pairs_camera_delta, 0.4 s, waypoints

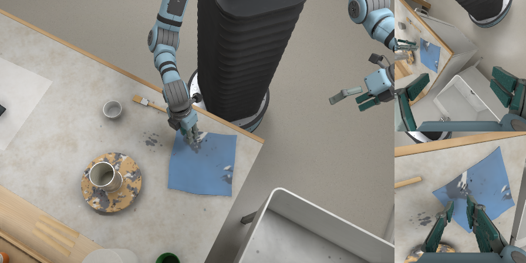R -31 8 1078, 11 49 87, 76 52 -39, 28. L 431 -81 945, -49 38 78, 85 2 52, 120. Camera 1998, 0 -34 -94

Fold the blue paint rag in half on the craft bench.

R: position x=-29 y=-10 z=+64 rotation rx=+10.4 ry=+0.7 rz=+17.7 | L: position x=+0 y=+0 z=+0
